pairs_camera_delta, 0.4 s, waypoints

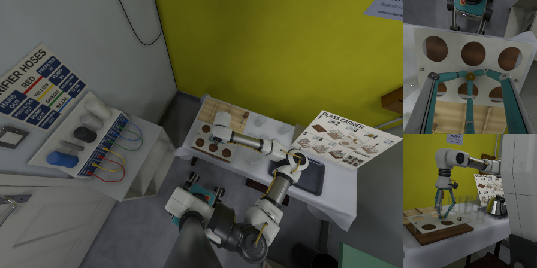R 103 41 968, 0 36 93, -71 -66 26, 18, tips 0 -13 199, 13 9 199, -15 9 199. Base. Camera 994, 0 -36 -93

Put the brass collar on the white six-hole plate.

position x=+0 y=+4 z=+8 rotation rx=+0.0 ry=+0.3 rz=+0.4 grip=-15 thumb thumb_x=+0 thumb_y=+4 thumb_z=-1 index index_x=-9 index_y=-2 index_z=-3 middle middle_x=+10 middle_y=-5 middle_z=-4 | base forward=+0 left=+0 turn_left=+0.0
